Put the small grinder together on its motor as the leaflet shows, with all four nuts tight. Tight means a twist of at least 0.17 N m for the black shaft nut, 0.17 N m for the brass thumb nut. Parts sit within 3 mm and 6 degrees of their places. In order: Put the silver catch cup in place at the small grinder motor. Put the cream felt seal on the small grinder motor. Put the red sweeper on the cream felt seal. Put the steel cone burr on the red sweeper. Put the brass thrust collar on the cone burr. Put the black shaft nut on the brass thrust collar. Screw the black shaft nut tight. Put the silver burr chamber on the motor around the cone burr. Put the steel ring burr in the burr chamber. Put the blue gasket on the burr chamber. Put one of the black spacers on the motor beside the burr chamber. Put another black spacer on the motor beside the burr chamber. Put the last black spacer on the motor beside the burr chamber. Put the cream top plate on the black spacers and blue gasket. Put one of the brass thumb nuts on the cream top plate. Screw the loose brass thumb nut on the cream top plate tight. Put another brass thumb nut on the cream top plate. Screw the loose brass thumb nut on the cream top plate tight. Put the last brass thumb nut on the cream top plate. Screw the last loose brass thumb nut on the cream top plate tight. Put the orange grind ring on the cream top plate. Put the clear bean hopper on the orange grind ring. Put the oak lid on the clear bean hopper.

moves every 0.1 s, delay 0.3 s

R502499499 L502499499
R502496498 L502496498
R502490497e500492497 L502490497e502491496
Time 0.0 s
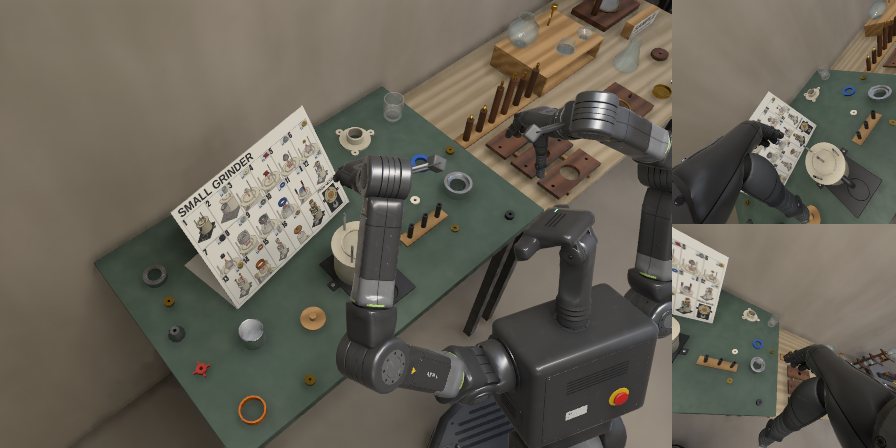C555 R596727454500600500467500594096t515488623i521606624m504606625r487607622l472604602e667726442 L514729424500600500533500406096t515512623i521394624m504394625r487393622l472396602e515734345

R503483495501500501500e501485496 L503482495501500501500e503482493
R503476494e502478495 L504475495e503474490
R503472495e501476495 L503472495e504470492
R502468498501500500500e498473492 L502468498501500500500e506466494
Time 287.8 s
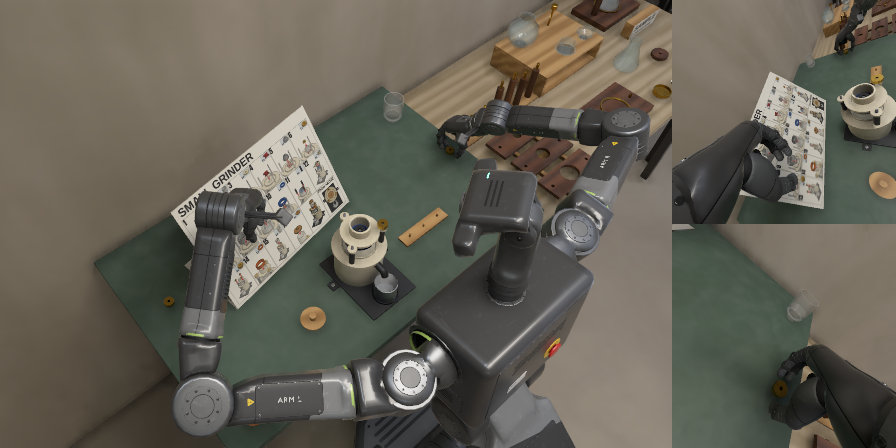C555 R580814535500600500437500578038t515521624i524573626m506573625r490541566l478539560e659740477 L457746419500600500491500400026t516473624i524433626m506432625r490460566l478461560e446731326

hold
Rt500505500i500494500m500496500
hold
Rt500505500i500493499m500496500
Rt500504500i500493499m500496500
Rt500504500i500494500m500496500
Rt500504500m500496500
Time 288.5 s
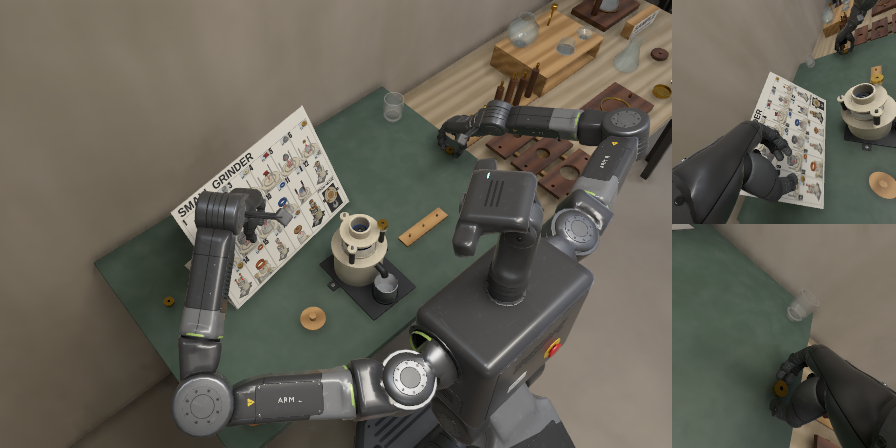C555 R580814535500600500437500578031t515524624i524569626m506570625r490541566l478539560e659740477 L457746419500600500491500400026t516473624i524433626m506432625r490460566l478461560e446731326

Rt500505500i500496500m500496500
Rt500499500i500500499m500496500
Rt500499500m500496501
Rt500503499i500499500m501500500
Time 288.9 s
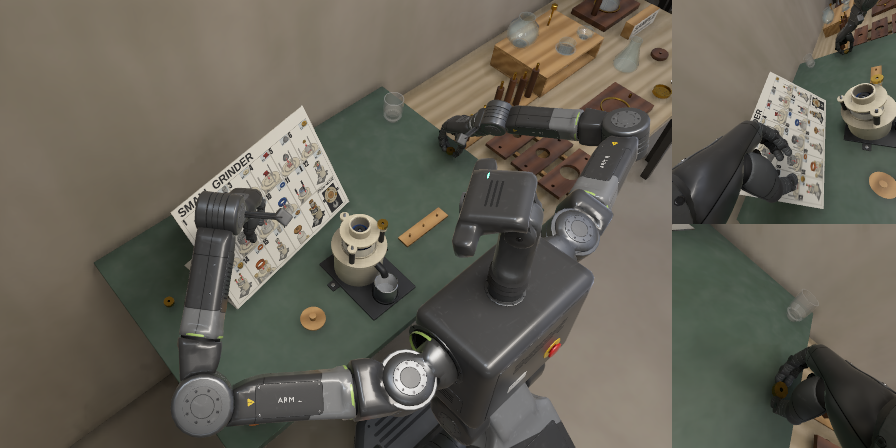C555 R580814534500600500437500578021t515528625i524563626m506565625r490541566l478539560e659740477 L457746419500600500491500400026t516473624i524433626m506432625r490460566l478461560e446731326

Rt501511498i499495500m500499499r500500499l500501499
Rt501516496i499493499m500496498r500500497l501500497
Rt501512497l501501497
R500497498t501512496i499492497m500494497r500500497
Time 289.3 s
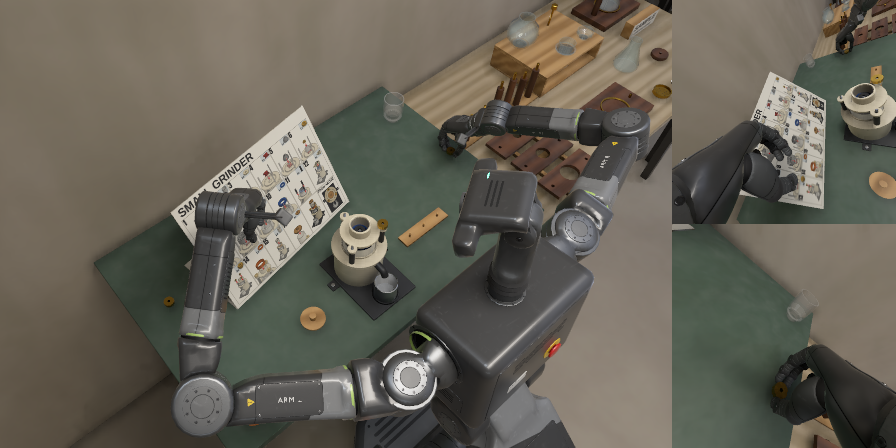C555 R580814535500600500437500578020t515528625i524562625m507563626r490541566l478539560e659740477 L457746419500600500491500400026t516473624i524433626m506432625r490460566l478461560e446731326

R497490495500498500500r500500497l501500497
R493481488500496500500t501512496l500500498
R484475475500492500500t501514496r499500497l500500498
R475472462500489500500r499500497l500500498
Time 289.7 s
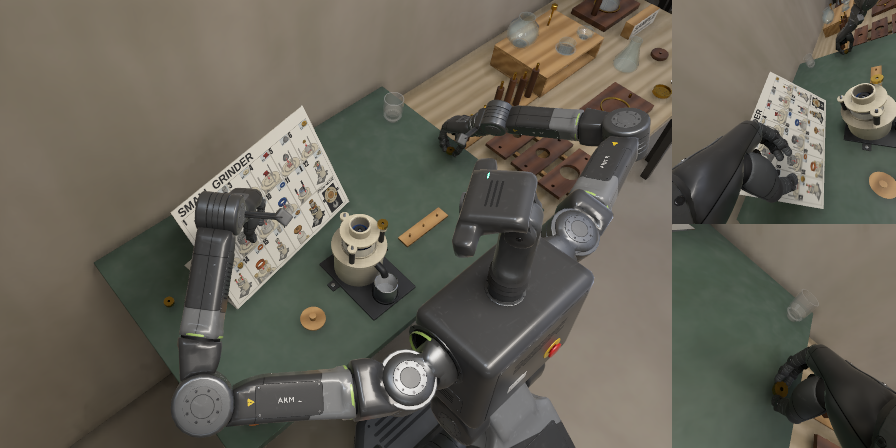C555 R580814534500600500437500578017t515531624i524561625m506563625r491541563l479540557e659740476 L457746419500600500491500400026t516473624i524433626m506432625r490460566l478461560e446731326

R470472454500487500500t502514496l500501498
R468472452500486500500t502515496m499494498r500501497l500501498
R468473452500485500500t503517495i498492497m499493497l500501498e493491506
R468473452500485500500i498491497e489489508
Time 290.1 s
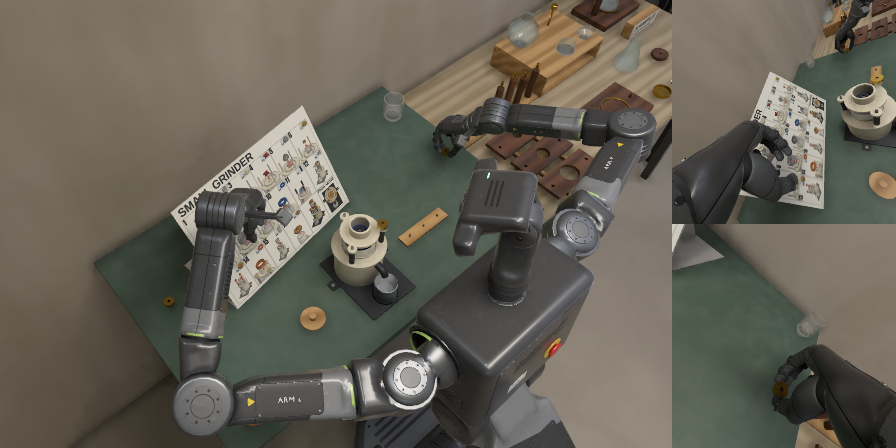C555 R573805524500600500429500570017t515531624i524561625m507563625r490540559l479540554e660739475 L457746419500600500491500400026t516473624i524433626m506432625r490460566l478461560e446731326

R469473452500486500500r500501499l500501499e486487507
R469473452499486500500t502516495e483485509
R468473451499485500500
R468473451499485500500m500493498r500501499
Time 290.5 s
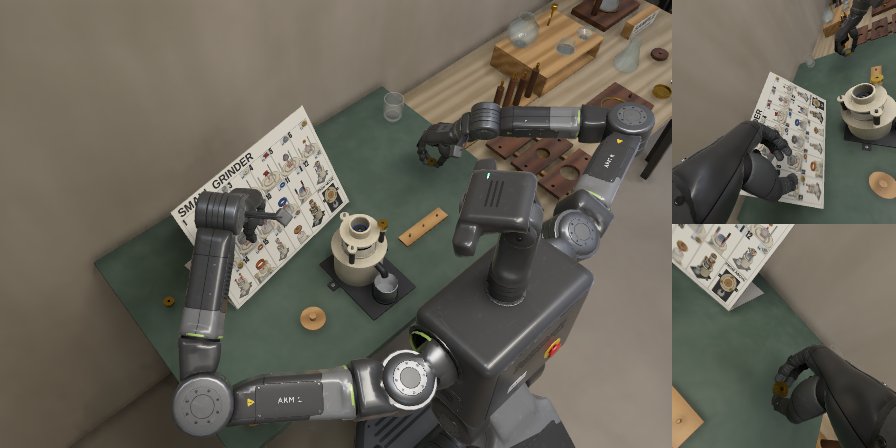C555 R560795505500600501416500555016t515531624i524561625m506563624r490541557l478541552e658736477 L457746419500600500491500400026t516473624i524433626m506432625r490460566l478461560e446731326

R469473452500486500500
R469473452500486500500
R469473452500486500500e465475509
R468473452499485500500e461472507
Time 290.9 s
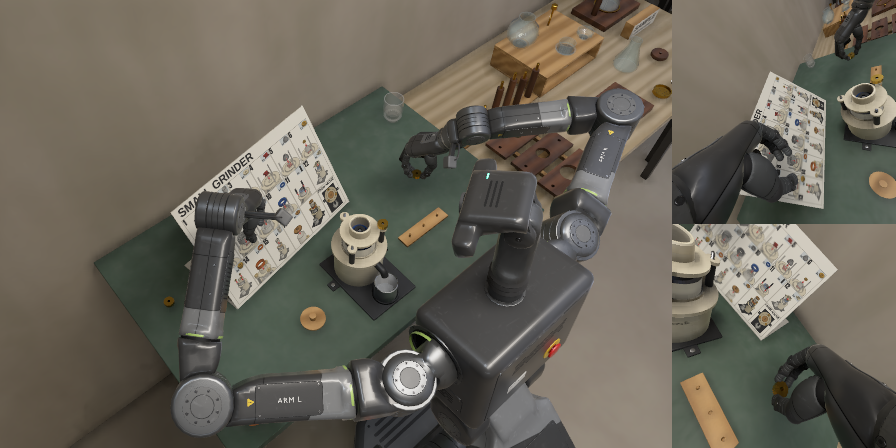C555 R548785487500600500407500537016t515531624i524561625m506562625r490542556l478542551e650730481 L457746419500600500491500400026t516473624i524433626m506432625r490460566l478461560e446731326

R469473452499485500500
R469473452500486501500
R469473451500486501500
R469474451500485501500e455477498
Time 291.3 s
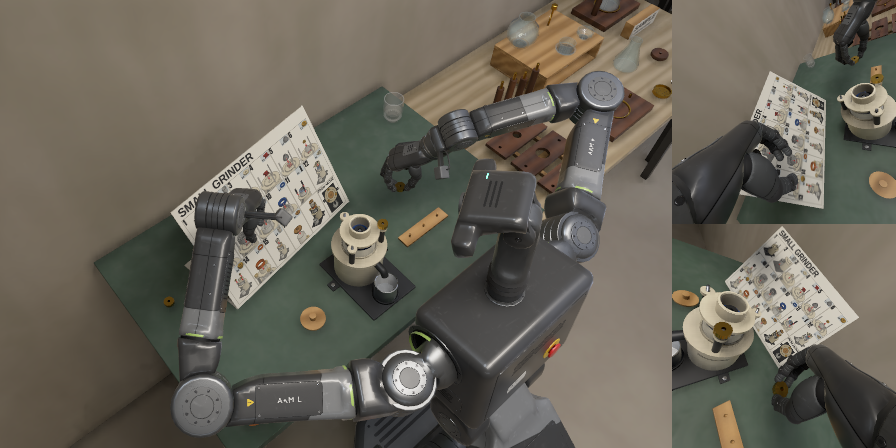C555 R537776471500600500402500521016t515531624i524561625m506562625r490543556l478542551e637721485 L457746419500600500491500400026t516473624i524433626m506432625r490460566l478461560e446731326

R468480451499485500500e451478495
R467486449500485500500e449480493
R467493449500485500500e448486492
R469497451500485501500e450492491
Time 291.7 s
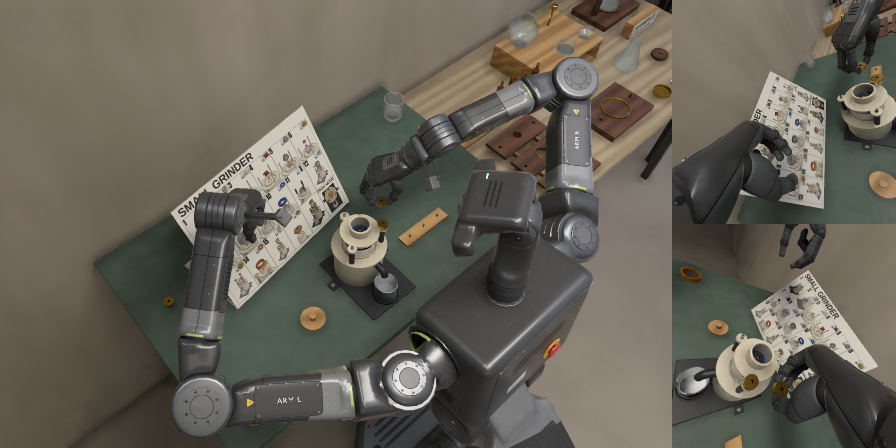C555 R524766452500600500400500502016t515531624i524561625m506562625r490543556l478542551e620712485 L457746419500600500491500400026t516473624i524433626m506432625r490460566l478461560e446731326

R477507463499489501500e460499493
R487516478499493501500e474504496
R496516491e488506500
R500508498
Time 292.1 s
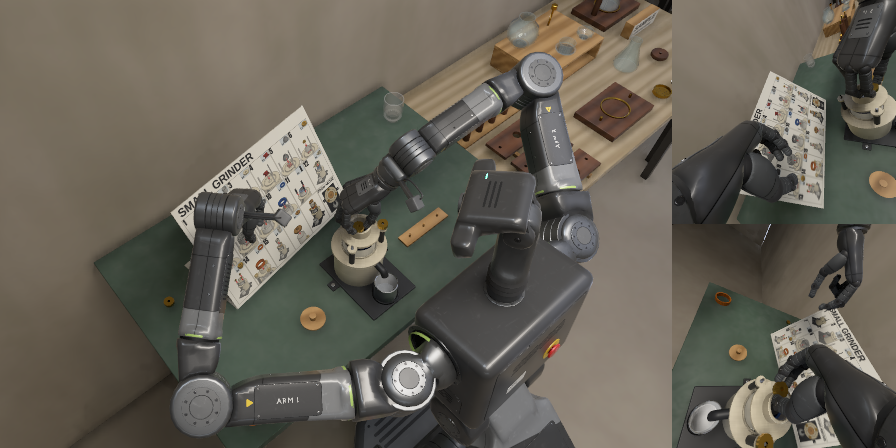C555 R510763431500600501402500479016t515531624i524561625m506562625r490543556l478542551e599706482 L457746419500600500491500400026t516473624i524433626m506432625r490460566l478461560e446731326

R502502500
hold
hold
hold
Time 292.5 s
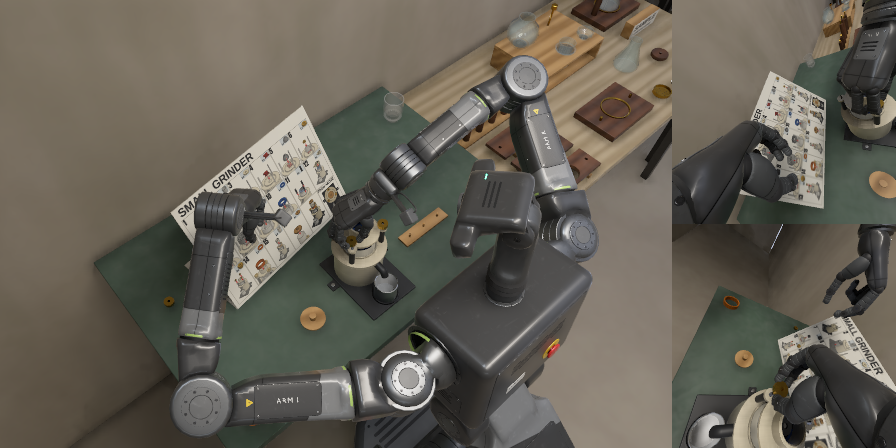C555 R507768427500600500403500475016t515531624i524561625m506562625r490543556l478542551e592707481 L457746419500600500491500400026t516473624i524433626m506432625r490460566l478461560e446731326

hold
hold
Rt501516495i498490496
R502499501
R503499501
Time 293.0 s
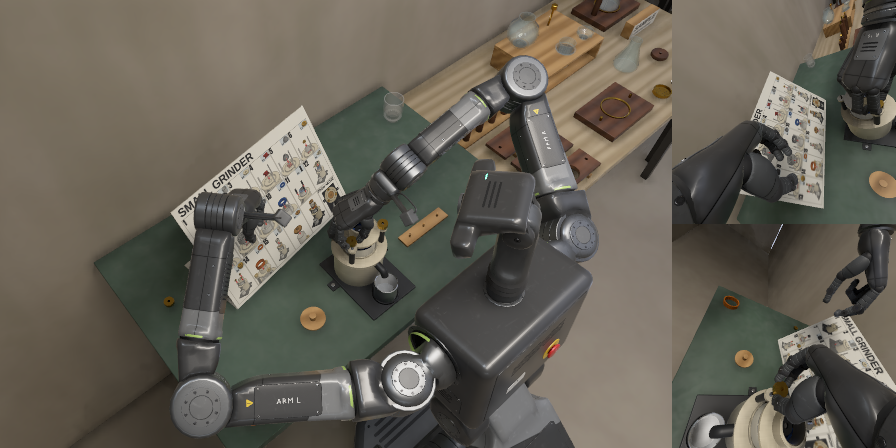C555 R507768427500600500403500475016t515531624i524561625m506562625r490543556l478542551e593707481 L457746419500600500491500400026t516473624i524433626m506432625r490460566l478461560e446731326

hold
hold
hold
R501501500
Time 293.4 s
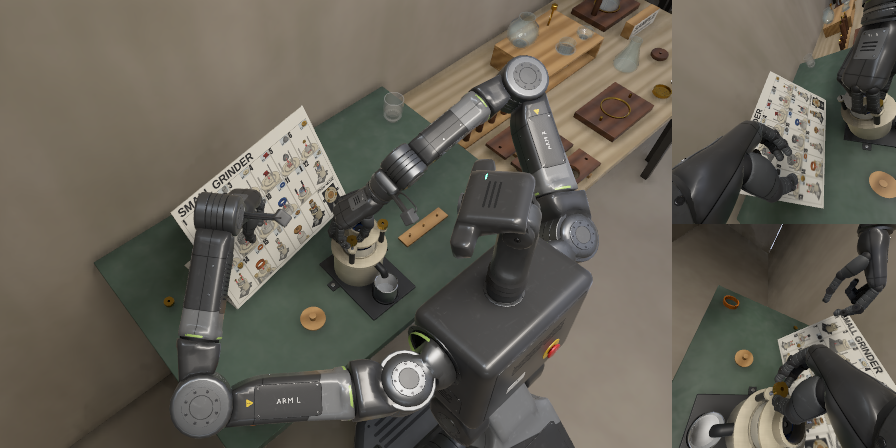C555 R507768427500600500403500476016t515531624i524561625m506562625r490543556l478542551e593707481 L457746419500600500491500400026t516473624i524433626m506432625r490460566l478461560e446731326

R502503499
R502505499
R502506499
R501507500
R501507500
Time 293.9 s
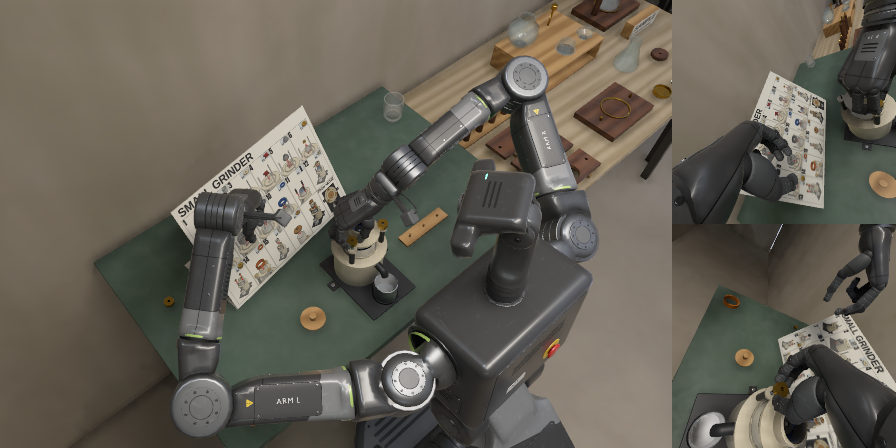C555 R508769427500600500403500476016t514531624i524561625m506562625r490543556l478542551e593708481 L457746419500600500491500400026t516473624i524433626m506432625r490460566l478461560e446731326

hold
R502502500
hold
Rt503516496
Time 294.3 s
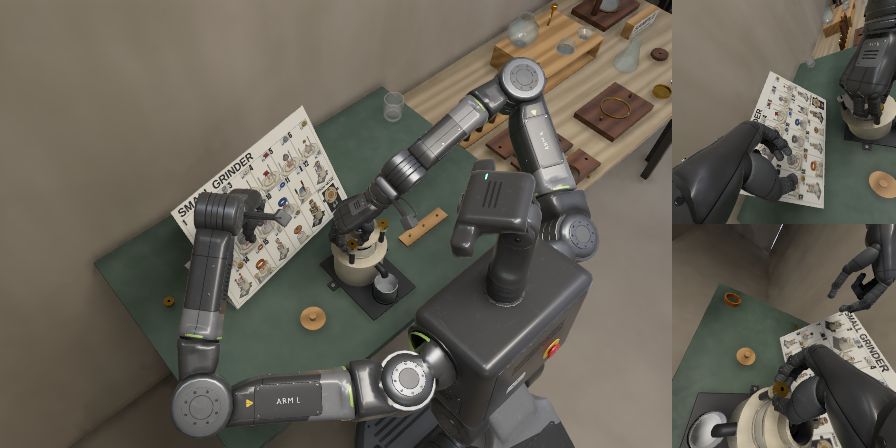C555 R508772427500600500403500475016t515531624i524561625m506563625r490543556l478542551e592709482 L457746419500600500491500400026t516473624i524433626m506432625r490460566l478461560e446731326

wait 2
R502500500500516500500e494496496
R501500500500532500500e486492492
R501500500501544500500
R501500500500549500500
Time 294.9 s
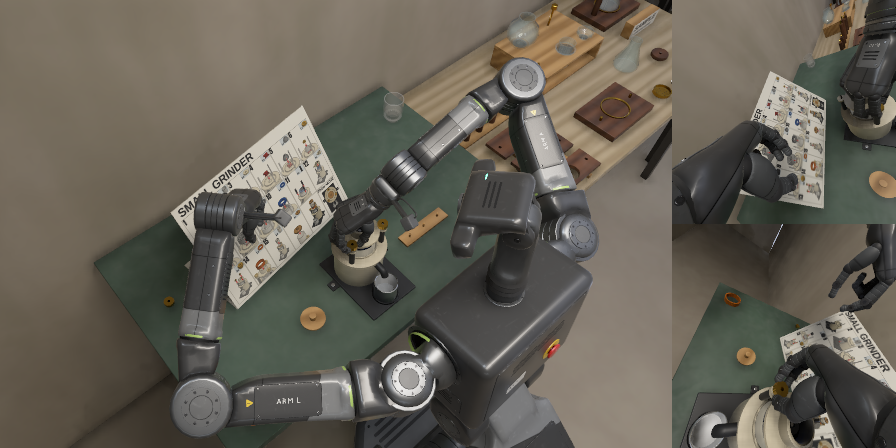C555 R508772427500600500403500477016t515531624i524561625m506563625r490543556l478542551e592709482 L457746419500600500491500400026t516473624i524433626m506432625r490460566l478461560e446731326

R501500500500552500500
R501500500500553500500
R501500500501541500500
R502500500501522500500
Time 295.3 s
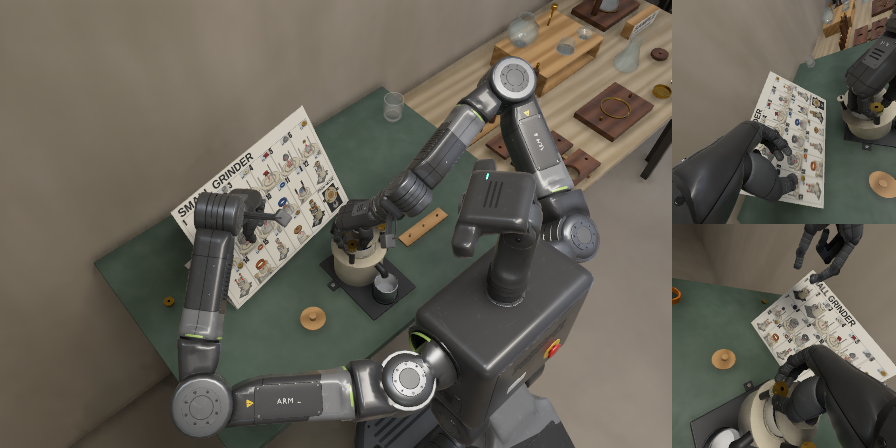C555 R508772427500600499406500534016t515531625i524561625m506562625r490543556l478542551e585704477 L457746419500600500491500400026t516473624i524433626m506432625r490460566l478461560e446731326

R502500501
hold
hold
Rt502511497i498493498m500495498
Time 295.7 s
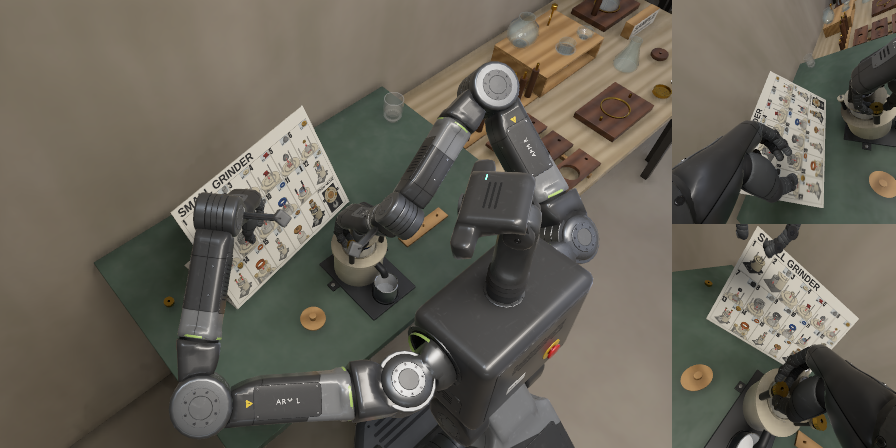C555 R507772427500600500430500571016t515531625i524561625m506562625r490543556l478542551e573698467 L457746419500600500491500400026t516473624i524433626m506432625r490460566l478461560e446731326

Rt500503499i499498499m500499499
Rt500499500i500501500m500501500
R502499500t500499500i500501500m500502500
R503492500t500499500i500502500m500502500
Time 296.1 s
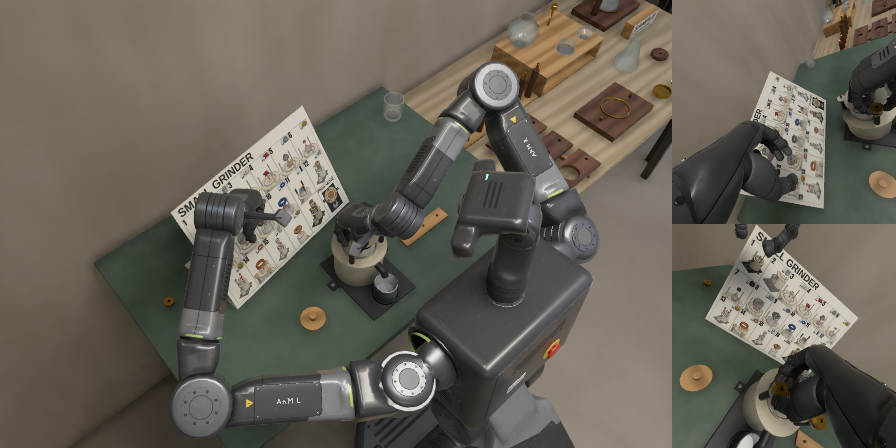C555 R507772427500600500430500572016t516531625i524561625m506562625r490543556l478542551e573698467 L457746419500600500491500400026t516473624i524433626m506432625r490460566l478461560e446730326

R503484499500499500500t500498500i500502500m500503500
R503485500t500496500i500503500m500504500
R502492499i500503500m500502500r500500501l500500501
Rm500501500r500500503l501498503
Rr500499504l501498505
